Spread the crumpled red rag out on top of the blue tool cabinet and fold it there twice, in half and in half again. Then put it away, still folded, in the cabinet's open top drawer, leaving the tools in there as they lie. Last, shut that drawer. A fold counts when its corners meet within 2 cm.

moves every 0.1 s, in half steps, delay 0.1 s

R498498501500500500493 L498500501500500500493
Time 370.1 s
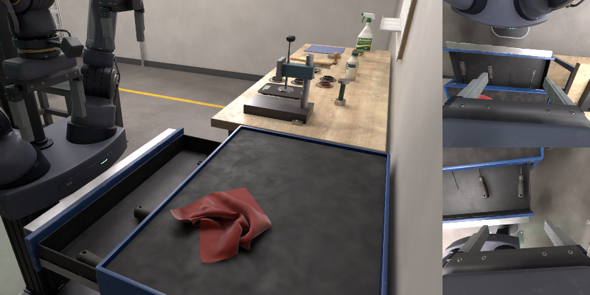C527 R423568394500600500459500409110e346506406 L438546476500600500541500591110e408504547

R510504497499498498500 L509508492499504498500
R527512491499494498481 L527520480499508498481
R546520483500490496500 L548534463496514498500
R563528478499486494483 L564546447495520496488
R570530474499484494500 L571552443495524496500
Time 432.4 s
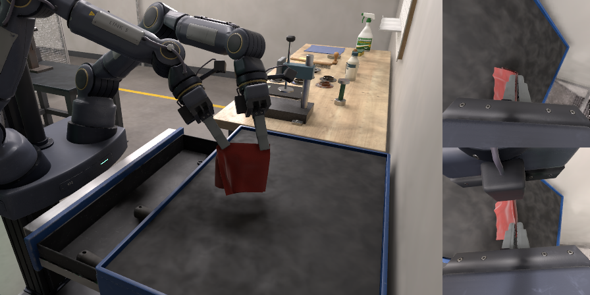C527 R503588413556570455498447415004e399514444 L524589413518584448499447415004e458535500

R499542554 L499540554e501486538
R498540561 L499538563
R498536565 L498536565
R498534565 L498536565
R499532567500498500500 L499534567
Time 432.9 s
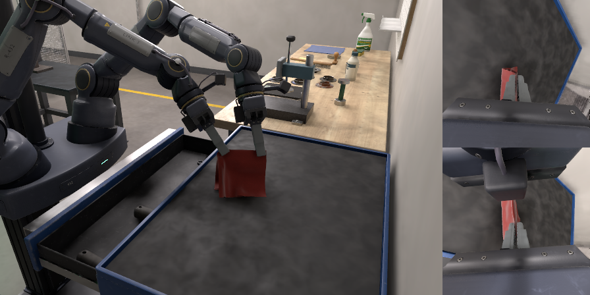C527 R503599427555570455499446416004e402519456 L524600427518583448499447415004e458531511

R498536565 L498534565
R497536564 L497536564
R496540562 L498538561
R499538558 L499538558
R499534547 L499532547
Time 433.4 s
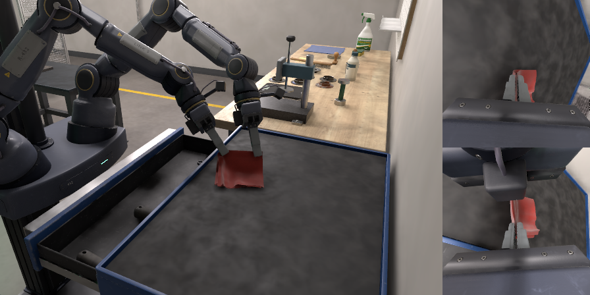C527 R503608444555570455499446416004e404525467 L524609444518583448499447415004e459530523

R497526534 L498526536
R497512518
R497502506 L498504504
L497498499
hold
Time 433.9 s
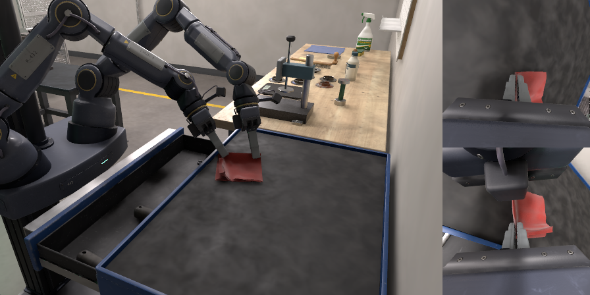C527 R503614452556570455499446416004e405530472 L524615451518583448499447415004e460531528

hold
hold
R498498497 L498498497
L498496497
hold
hold
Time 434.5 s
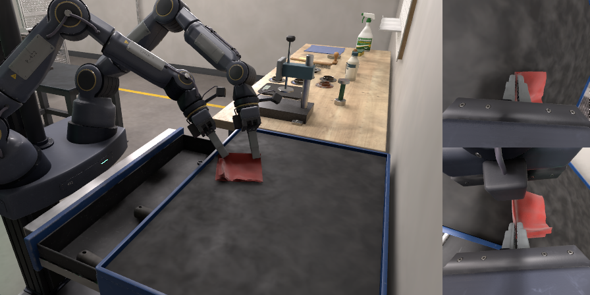C527 R503614451555570455499446416004e405530472 L524615451518583448499447415004e460531528

hold
R497494495500500500507 L497496495499500498507
R496492489500500500518 L498494489499500498518
R496492486 L496490486
R497492488 L497492488
L498494492
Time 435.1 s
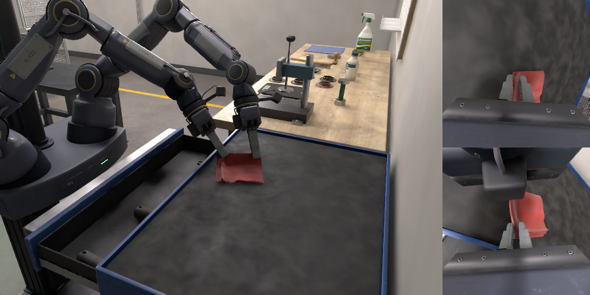C527 R503613449555570455500446416018e405529471 L524614449519583448499447415020e460531527

R495496499 L497496499
R486492508 L492492514
R475486517 L487486526
R469484522 L484484532
R470482520502500499500 L485480534501500502500
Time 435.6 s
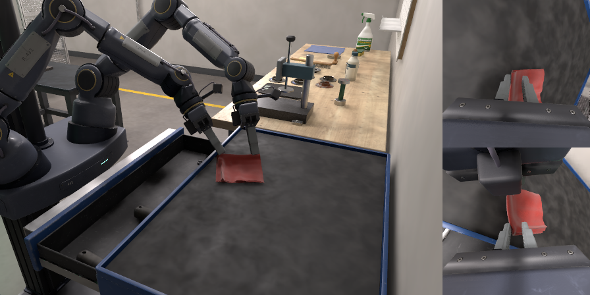C527 R500611451555570455500446416022e403527472 L523612452519583448499447415022e459529529

R479474512505500501500 L492460542505496504500
R490464506511502503503 L498438552511490507500
R498458501519502505500 L502434564518484511500
R505458497527502507508 L504444576525478516503
R516464491532502507500 L507456581528476516500
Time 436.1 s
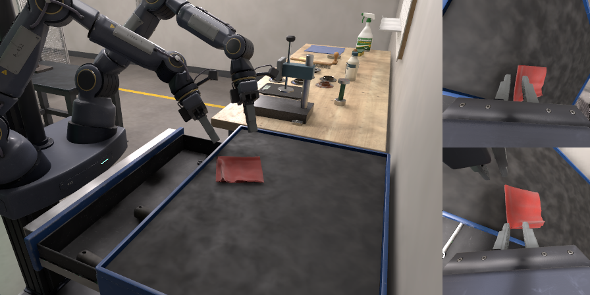C527 R497603454553576462500455411030e398521466 L522600466518588457509455411022e452523533

R523470487532504507507 L510462586529474518505e489490481
R528476484530504508500 L511470588529476518500
R532482484530502508506 L511474588529476518500
R533490481532502507500 L512476590529474518500
R533494481532502507503 L511478588526474517503
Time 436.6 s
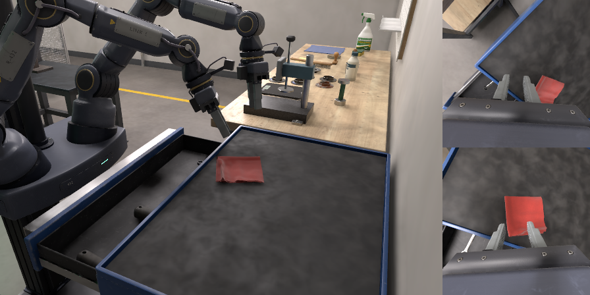C527 R505597451546587484500481402043e404518447 L525591489509598483535481408027e449520530

R528496481526502506500 L510482577524480514500
R522498485521500504500 L507488561519484512500
R509498492 L504492535511490507500
hold
R497498502500500500500 L496498500
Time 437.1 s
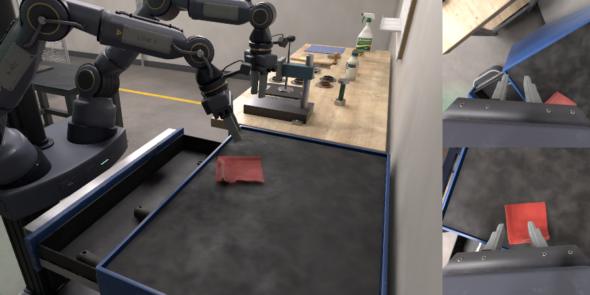C527 R511596447542591499499499400046e411523435 L528588504500600499549499413030e453524528

hold
hold
R502518496501500513500
R507536496501498525500
R509548495500498532500
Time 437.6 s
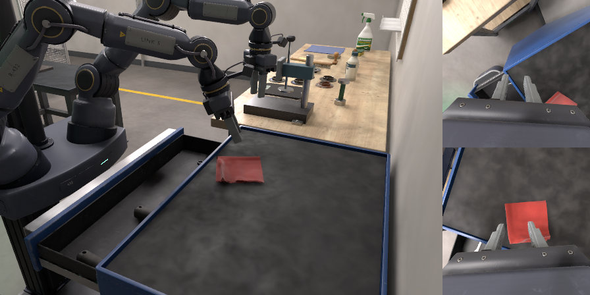C527 R511599447537593499499499400046e412524436 L528588504500600499549499413030e453524528

R507548496500498532500
R505548497502498531500
R503546498500496528500
R499546498501498518500
R499546498501500509500
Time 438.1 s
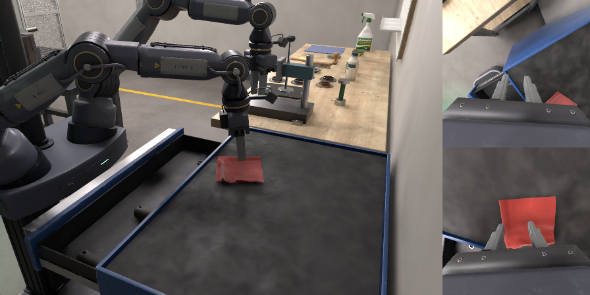C527 R514611447510599500502500400046e428545437 L528588504500600500549499413030e453523528

R499534498
R497522499
hold
hold
R497504499
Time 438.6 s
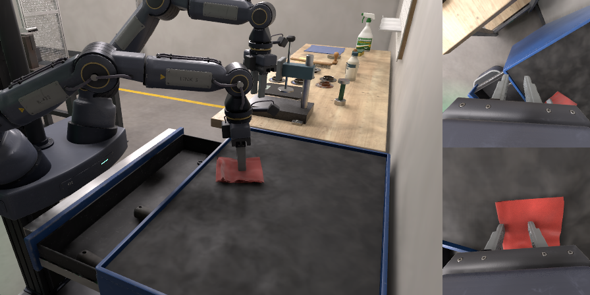C527 R514618447509600500502500400046e431550438 L528588504500600499549499413030e453523528

R496504498500500500493
hold
hold
R497504499500500500504
R497504499500500500505
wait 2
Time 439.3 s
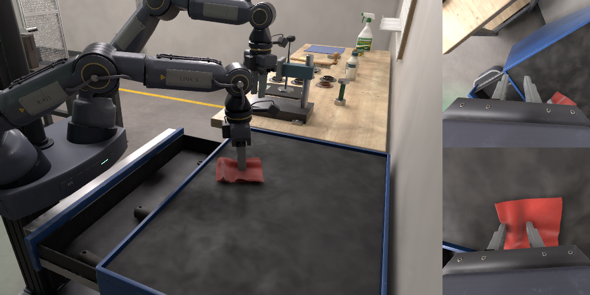C527 R514618446508600499502499400039e431551438 L528588504500600499549499413030e453524528

R496504500502500499493
hold
hold
hold
R496504500500500500493
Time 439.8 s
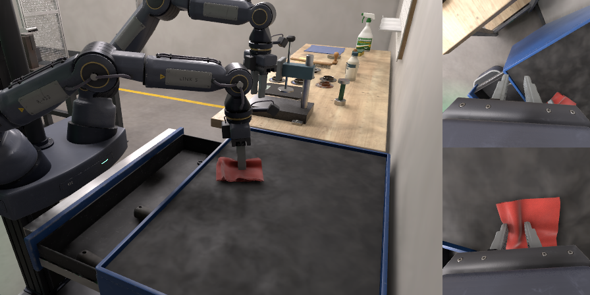C527 R514618446509600500502500400032e431550438 L528588504500600499549499413030e453524528

hold
hold
hold
R496504500503500501493
hold
hold
